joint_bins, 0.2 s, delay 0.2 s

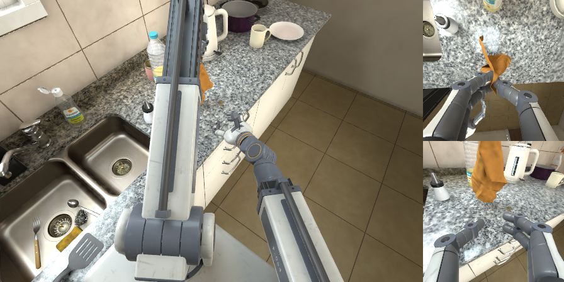R joints -44 80 9 49 -20 28, 465 321 1012, 46 80 -39, 89 -44 14, 30, tips 0 -24 146, 12 23 146, -12 23 147. L joints 33 113 177 1 -108 143, 529 481 1169, 7 3 -100, 100 -7 7, 0, tips 0 6 147, 12 -4 148, -12 -5 147. Torso joints 675. Camera 19 44 1634, 46 34 -82, 60 -80 0

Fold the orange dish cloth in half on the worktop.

125 126 128 129 133 137 61 128 128 128 128 128 128 128 128 128 128 126 131 128 125 148 0 128 128 128 128 128 128 128 128 128 128
